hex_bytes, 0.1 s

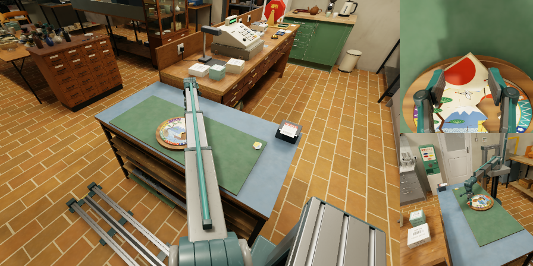R -56 732 969, 0 100 1, 84 0 -54, 59. Base. Camera 1601, 0 68 74, 100 0 0

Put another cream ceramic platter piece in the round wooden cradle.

74C8A97FA7FF8049A1739800800800
